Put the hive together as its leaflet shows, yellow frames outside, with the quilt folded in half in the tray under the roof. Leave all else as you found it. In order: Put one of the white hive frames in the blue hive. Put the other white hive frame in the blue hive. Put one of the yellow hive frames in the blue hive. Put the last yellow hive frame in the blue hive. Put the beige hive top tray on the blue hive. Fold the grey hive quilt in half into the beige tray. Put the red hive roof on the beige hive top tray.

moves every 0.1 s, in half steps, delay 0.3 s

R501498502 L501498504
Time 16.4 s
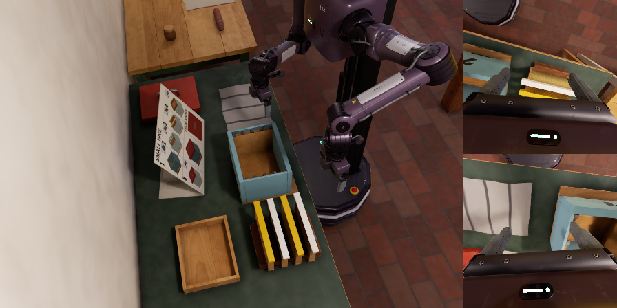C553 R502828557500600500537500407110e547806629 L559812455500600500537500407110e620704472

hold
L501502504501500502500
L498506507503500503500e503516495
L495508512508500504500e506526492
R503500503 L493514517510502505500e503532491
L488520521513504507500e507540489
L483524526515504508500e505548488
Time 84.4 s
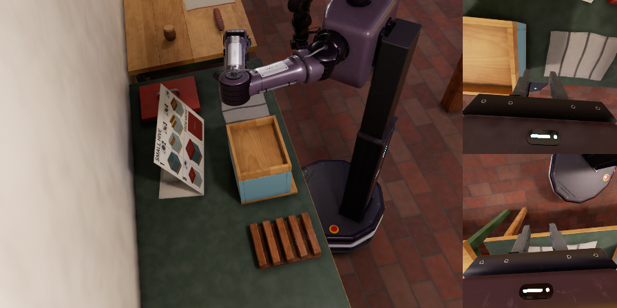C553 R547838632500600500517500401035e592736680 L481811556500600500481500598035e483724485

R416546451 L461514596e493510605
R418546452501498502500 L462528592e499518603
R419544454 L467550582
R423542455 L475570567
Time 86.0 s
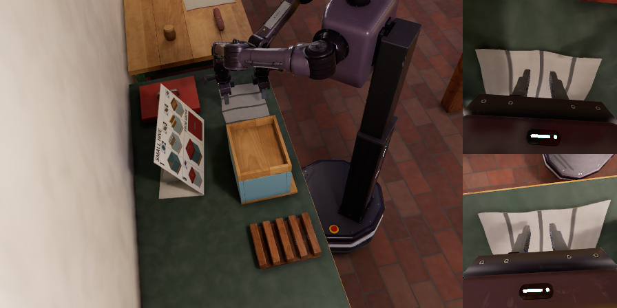C553 R504862607500600500518500402035e553754648 L462862600501600499482501598035e484748543

L504498499
hold
L505498496
R505500503 L505500494
hold
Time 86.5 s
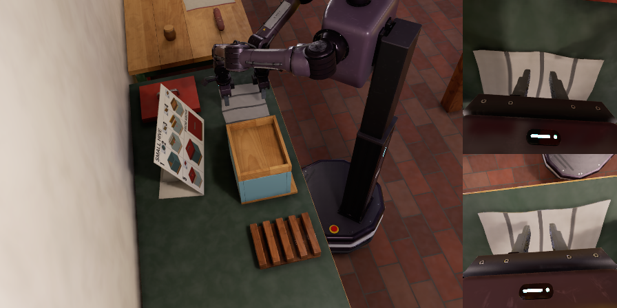C553 R504862607500600500518500402035e553754648 L462863600500600500482500598035e485749543

hold
R502498499 L504498499
hold
R502502499 L504500499
R500512500 L501510497
R497526499 L499526498
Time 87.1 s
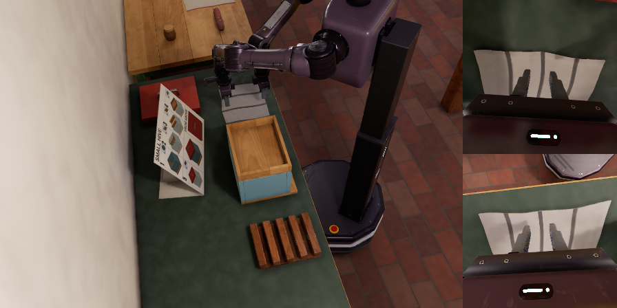C553 R505863608500600500518500402035e553754648 L462863599500600500482500598035e484749543

R494546495 L499546498
R494558495500498500500 L497558499501500502500
R497554497e493528464 L499552498
R499540498 L501538497
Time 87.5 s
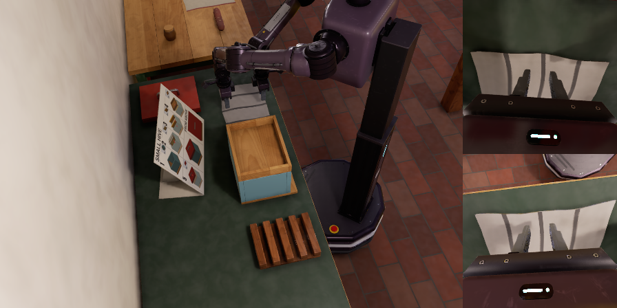C553 R504867607500600500517500402035e553756647 L462867599501600500482501598035e486751544

R502526499 L502524499
R504518499 L504516499
R502508499
L504506499
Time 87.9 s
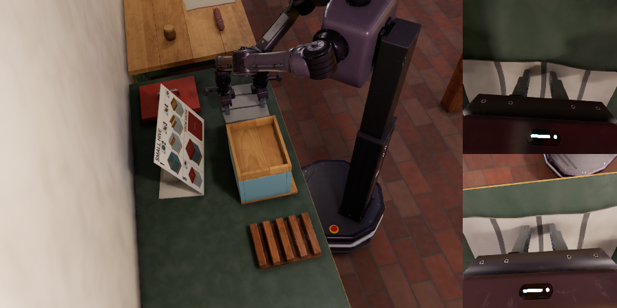C553 R503878607500600500518500402035e552762640 L461878599500600500482500598035e491760548

hold
hold
R502504499500500500490 L504504499500500500490
R502504499500500500490 L506504498500500500490
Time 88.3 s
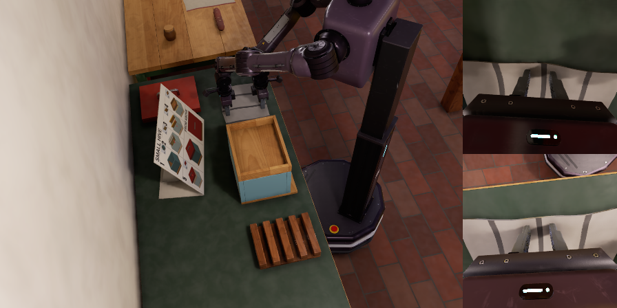C553 R503879607500600500518500402035e552764639 L461879599500600500482500598035e493762550

R502504499498500501490 L506504498500500500490
hold
R503502501500500500490 L505504496499500498490
R503502501500500500490 L505504496499500498490
R502504499500500500490 L505504496500500500490
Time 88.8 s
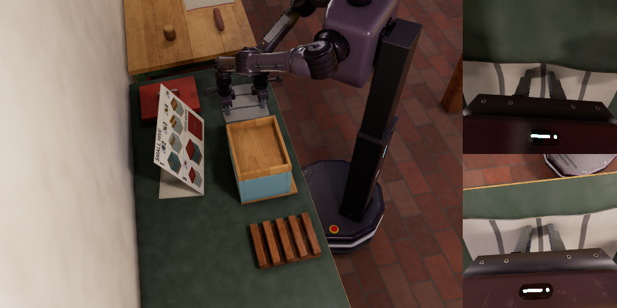C553 R502879607500600500518500402025e552764639 L461879599499600500482500598026e493761550

R504504499500500500492 L505504496500500500492
R504502499500500500494 L505504494500500500494
R504502499500500500495
hold
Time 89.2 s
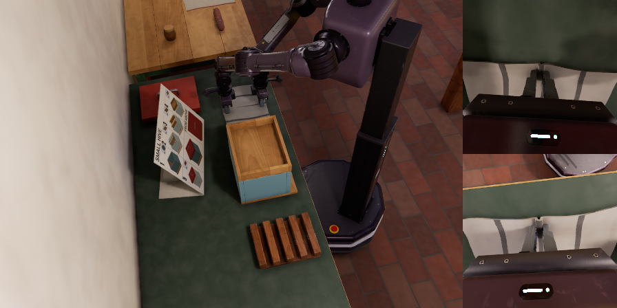C553 R502879607500600500518500402009e552764639 L461879599500600500482500598009e493762550

hold
R504488501 L505488496
R504468501 L505470496500500500490
R503438501 L503440497e471466475
R502412499 L503412497
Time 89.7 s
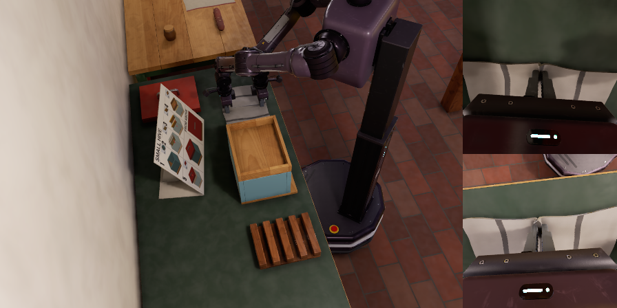C553 R502879607499600500518500402006e552764639 L461879599500600500482500598006e492761549

R504400499e497442532 L503396497
R506398498e498442528 L503394497
R504396501e499444523 L504394499
R501398504 L503396501
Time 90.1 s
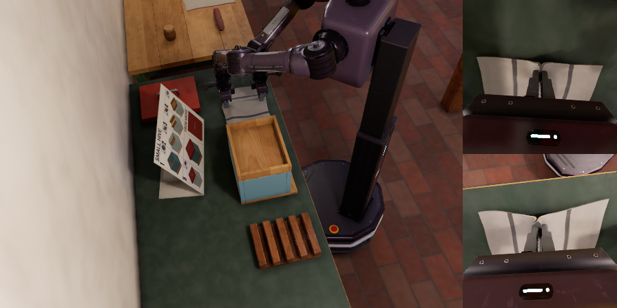C553 R502867607499600500518500402006e552757646 L461867599499600500482500598004e485753543

R500398515499496498500 L502396506497494499500
R501400529499490498500e507428521 L502398514499490498500
R499402542500484500500e509404516 L505400522499486498500e501476504
R496404549500482500500e515404514 L503402524500482500500e511446522
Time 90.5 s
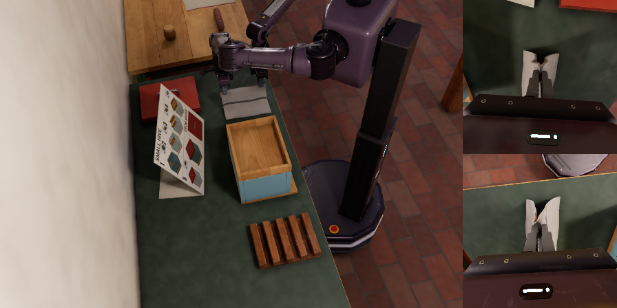C553 R502844607499600500518500402006e553744652 L461844599499600500482499598004e480739535

R496404554500482500500e522412510 L503406524498480501500e515426533
R494404554500480500500e525418505 L503402529498480501500e520428536
R496406554499480498500e525432505 L504406526500480500500e525432534
R493406552499482498500e525434499 L504404526500480500500e531432532
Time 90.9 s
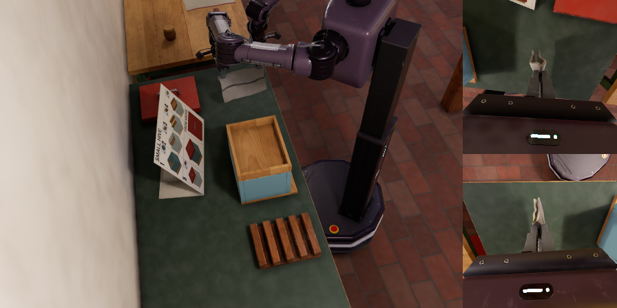C553 R501822615499600500528500404006e556725657 L461823603500600500472500596004e480729535

R493408550502482499500e524432490 L505406524500480500500e533440534
R493414546502482499500e522444489 L505414522500482500500e536446535
R496434533500488500500e512466490 L503436518500486500500e528464531
R498460521500492500500 L504458511500492500500
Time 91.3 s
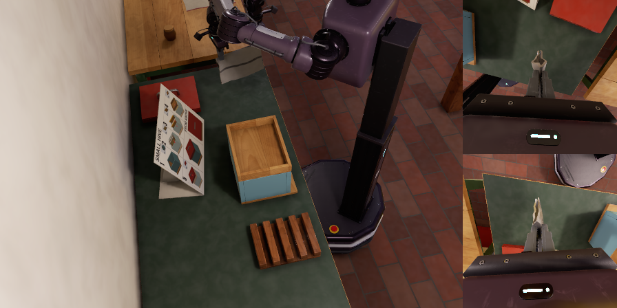C553 R499801627500600499542499409006e563708659 L462802610500600500458500591004e485712541

R499482511 L501482504500496500500
hold
L501500496
hold
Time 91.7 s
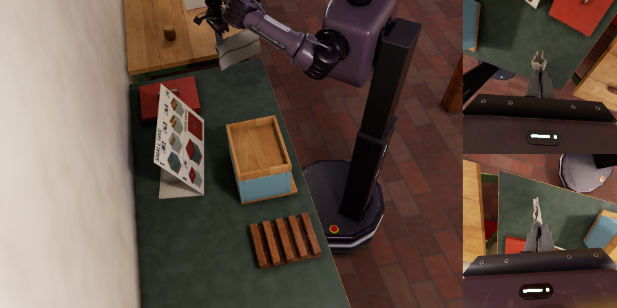C553 R498787635500600499551500414006e568699658 L462787614500600500449500586004e490703545

R503498497
hold
L503500497
L503500495
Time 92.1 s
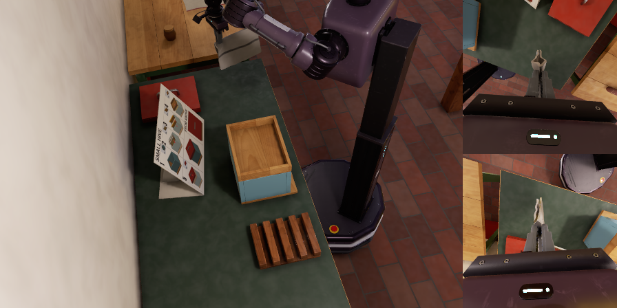C553 R498787636500600500552500414006e568698658 L462787614500600500449500586004e491703545

hold
hold
hold
hold
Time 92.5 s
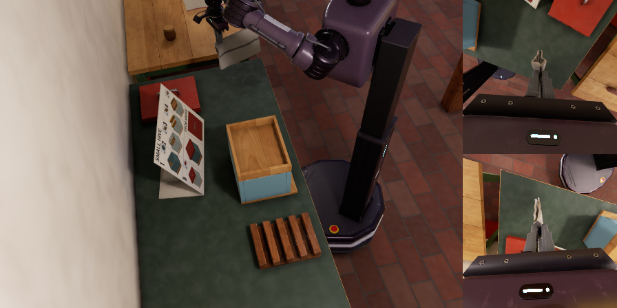C553 R498786636500600500552500414006e568698658 L462787614500600500449500586004e490703545

B501499503
B502498510
B503496519
B504495527
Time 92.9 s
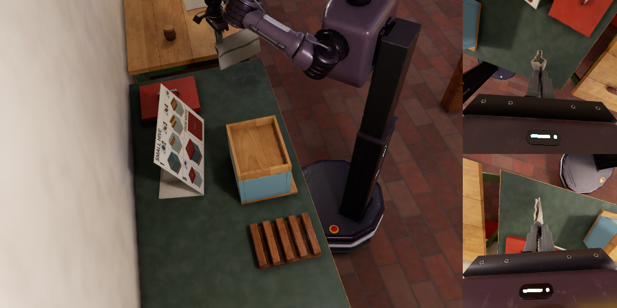C553 R498786636500600500552500414006e568698658 L462787614500600500449500586004e490702545

B506493535
B507491542
B509490549
B510489556
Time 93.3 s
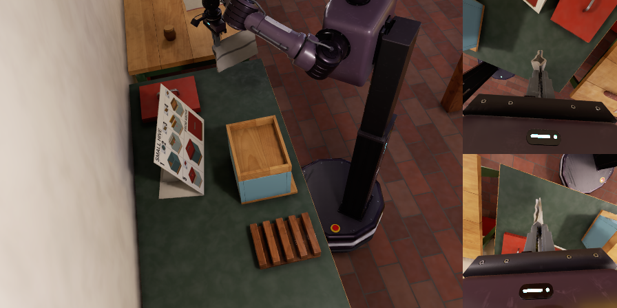C553 R493786633500600500556500417006e562698658 L459787608500600500444500583004e491703541

B511488562
B511487567
B513486571
L503498497500498500500 B513485575
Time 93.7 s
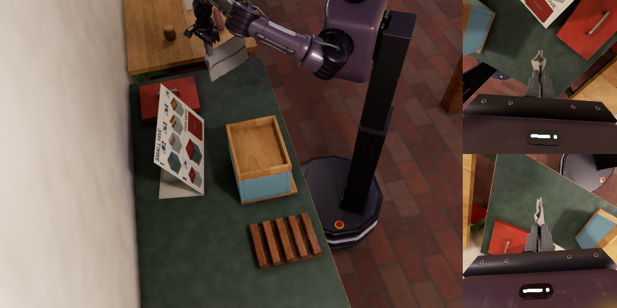C553 R481786622500600499568500426005e546699657 L451787593500600500433500574004e492703531

B514485578
B514485581
B515484581
B515484581
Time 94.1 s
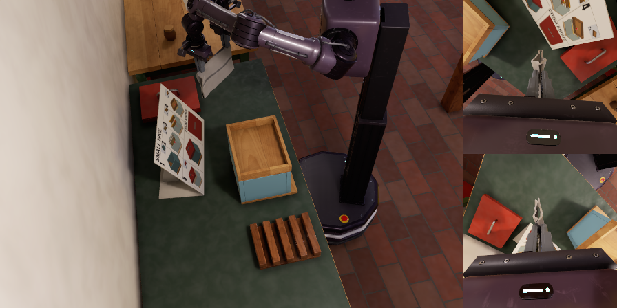C553 R467786603500600500582500443005e522698652 L444787569500600500418500557004e498703517

B514484581
B514485580
B514485577
B513486573
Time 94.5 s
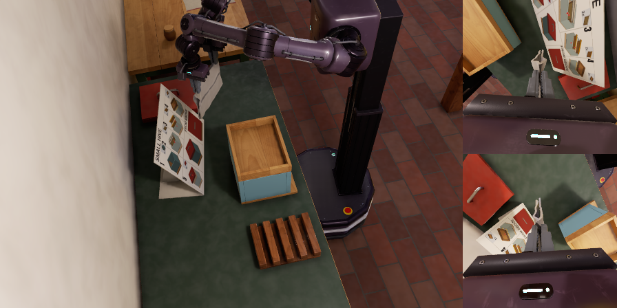C553 R456786579500600500594500465005e498698639 L442787539500600500406500535004e507703503

B512487569
B511487565
B510488559
B509490553
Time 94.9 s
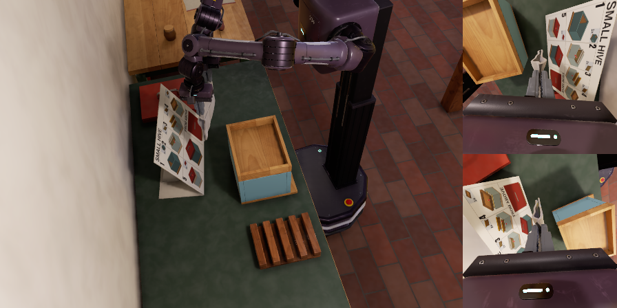C553 R452786554500600500599500488005e478698622 L447787512500600500401500512004e519703492

B508491546
B507492539
B506493532
B504495524
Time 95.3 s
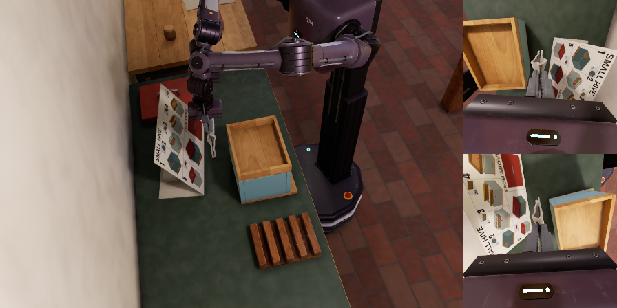C553 R453786534500600500600500506005e466698606 L456787492500600500400500494004e531703485

B502497515
B501499506
hold
hold
